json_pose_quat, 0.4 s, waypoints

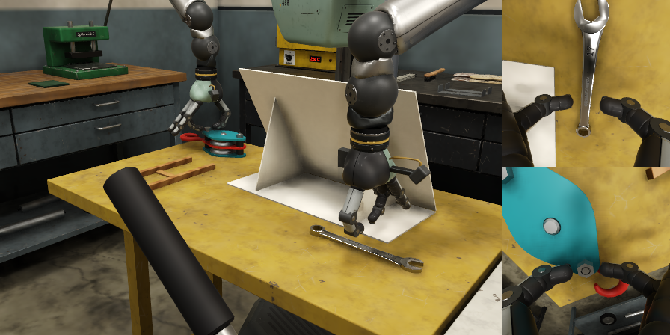R 345 -120 917, 0 0 -100, 100 -5 0, 29, tips 0 -24 129, 23 102 130, 0 22 131, -23 100 131. L 344 565 905, -8 -3 -100, 93 34 -9, 28, tips 0 24 129, 23 -100 131, 0 -22 131, -23 -103 129. Base. Camera 864 1139 1263, -44 -84 -32, -89 46 0
{"right": {"position": [0.345, -0.120, 0.917], "rotation": [0.001, 0.726, 0.688, 0.000], "gripper": 0.029, "thumb": [0.000, -0.024, 0.129], "index": [0.023, 0.102, 0.130], "middle": [0.000, 0.022, 0.131], "ring": [-0.023, 0.100, 0.131]}, "left": {"position": [0.344, 0.565, 0.905], "rotation": [0.024, -0.571, -0.820, 0.036], "gripper": 0.028, "thumb": [0.000, 0.024, 0.129], "index": [0.023, -0.100, 0.131], "middle": [0.000, -0.022, 0.131], "ring": [-0.023, -0.103, 0.129]}, "base": [0.000, 0.000, 0.000]}

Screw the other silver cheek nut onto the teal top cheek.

{"right": {"position": [0.345, -0.119, 0.917], "rotation": [-0.001, 0.720, 0.694, 0.004], "gripper": 0.019, "thumb": [0.000, -0.019, 0.129], "index": [0.023, 0.103, 0.130], "middle": [0.000, 0.017, 0.131], "ring": [-0.023, 0.103, 0.129]}, "left": {"position": [0.344, 0.564, 0.904], "index": [0.023, -0.102, 0.129]}}
